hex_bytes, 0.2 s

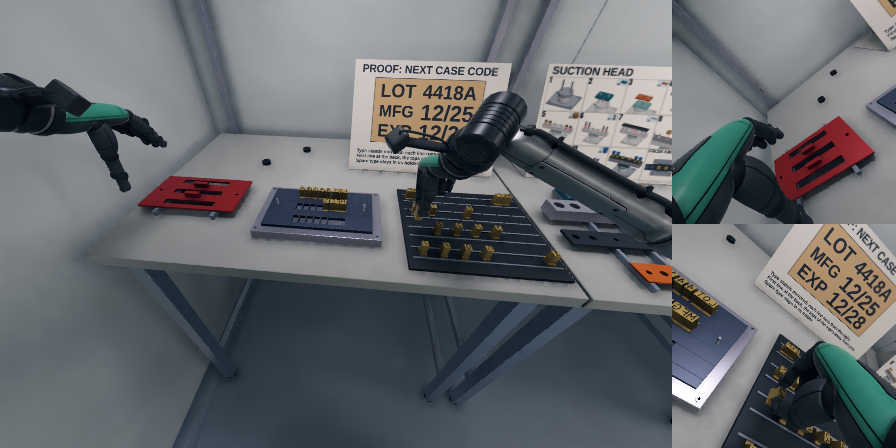R 174 302 392, -1 100 0, 10 0 100, 1, tips 15 35 124, 16 58 126, 7 43 67, -10 40 59, -21 40 54. L -356 221 415, 3 97 24, -10 24 -97, 96, tips 15 12 123, 21 -106 124, 4 -106 125, -13 -107 122, -28 -104 102. Base. Camera 372, 1 67 74, 100 -1 0

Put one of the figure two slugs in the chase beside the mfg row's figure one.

9D285878F7FA7EC821FFF8008008008008008008018017EA80180A7EE7F18117E9800800800800800800000800800800800800800800800800800800800800800800800800800
